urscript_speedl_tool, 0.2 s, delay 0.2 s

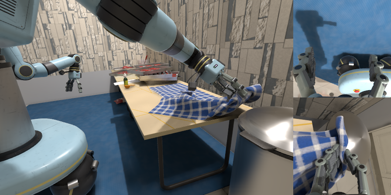R 296 168 452, 64 59 -49, 5 -67 -74, 5. L -531 263 1000, -11 97 -21, 88 0 -48, 104. Camera 582, -2 32 95, 100 7 0

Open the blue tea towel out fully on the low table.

speedl(in_tool([0.011, -0.013, 0.034, -0.16, -0.52, -0.40]), a=5) # right
rq_move(245) # right
speedl(in_tool([0.000, 0.000, 0.000, 0.00, 0.00, 0.00]), a=5) # left
rq_move(0) # left
